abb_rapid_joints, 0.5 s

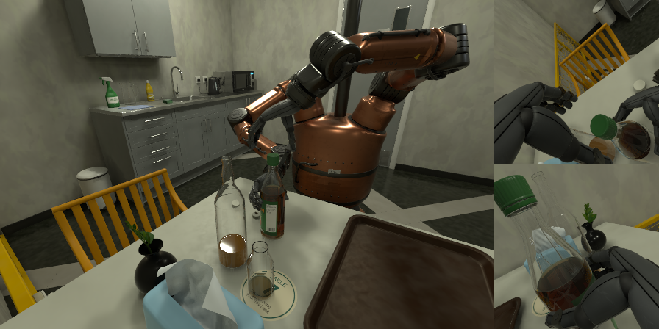R joints 47 100 55 105 -22 -55 -4, 590 -2 111, 60 76 -26, 79 -62 0, 61, tips 13 2 104, 18 75 105, 3 76 105, -11 75 102. L joints 19 66 59 67 -44 56 -42, 594 0 264, -1 -5 -100, -29 96 -4, 81, tips 13 7 104, 18 -87 105, 4 -87 105, -11 -87 102. Torso joints 138. Camera 1037 244 426, -75 -54 -39, -58 82 -3
T_ROB_R: MoveAbsJ [46.7,100.0,54.9,105.4,-22.3,-55.3,-3.9], vmax, fine, tool0;
T_ROB_R: g_MoveTo 60.6;
T_ROB_R: Set_thumb [12.7,2.2,104.3];
T_ROB_R: Set_index [17.5,74.6,105.2];
T_ROB_R: Set_middle [3.3,76.0,105.2];
T_ROB_R: Set_ring [-10.9,74.7,101.9];
T_ROB_L: MoveAbsJ [18.6,65.9,59.3,66.8,-44.0,56.3,-42.4], vmax, fine, tool0;
T_ROB_L: g_MoveTo 80.6;
T_ROB_L: Set_thumb [12.7,7.4,104.0];
T_ROB_L: Set_index [17.6,-87.0,104.7];
T_ROB_L: Set_middle [3.6,-86.8,105.3];
T_ROB_L: Set_ring [-10.5,-86.8,102.4];
Set_torso [138.1];

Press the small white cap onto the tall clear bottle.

T_ROB_R: MoveAbsJ [49.9,97.9,54.3,109.7,-22.4,-55.8,-3.9], vmax, fine, tool0;
T_ROB_R: g_MoveTo 80.6;
T_ROB_R: Set_thumb [12.5,-12.0,102.7];
T_ROB_R: Set_index [17.6,88.1,104.3];
T_ROB_R: Set_middle [3.2,90.3,105.3];
T_ROB_R: Set_ring [-11.0,90.3,102.0];
T_ROB_L: MoveAbsJ [33.8,71.2,57.7,77.6,-38.9,24.7,-26.5], vmax, fine, tool0;
T_ROB_L: Set_thumb [13.1,10.1,103.2];
T_ROB_L: Set_index [17.5,-89.1,104.1];
T_ROB_L: Set_middle [3.8,-89.7,105.0];
T_ROB_L: Set_ring [-10.5,-89.2,102.3];
